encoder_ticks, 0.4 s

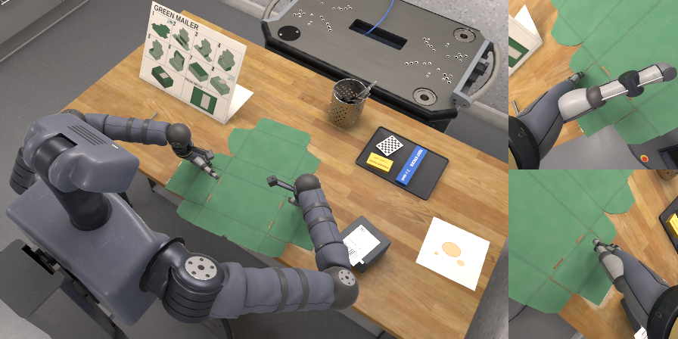R joints 57 44 -78 92 62 -74 33, 491 -220 791, -48 -13 -87, 84 22 -50, 29, tips 55 104 74, 26 141 101, 5 156 98, -18 145 97, -40 123 85. L joints 46 41 -70 107 50 -86 67, 423 146 792, -50 -5 -87, -86 -9 50, 96, tips 123 -3 32, 27 -144 97, 1 -155 100, -18 -145 97, -38 -123 85. Torso joints 706. Base. Camera -102 -491 2063, 45 32 -83, 59 -81 0
2698,2554,1164,3095,2756,1206,2424,29,55,104,74,26,141,101,5,156,98,-18,145,97,-40,123,85,2574,2511,1246,3267,2615,1071,2812,96,123,-3,32,27,-144,97,1,-155,100,-18,-145,97,-38,-123,85,706,0,0,2048

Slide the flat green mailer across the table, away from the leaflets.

2658,2574,1159,3217,2719,1163,2584,26,55,104,74,27,143,97,9,148,108,-18,144,98,-40,123,85,2559,2574,1245,3293,2649,1098,2723,96,122,0,31,27,-144,97,10,-144,111,-18,-145,97,-38,-122,86,706,0,0,2048
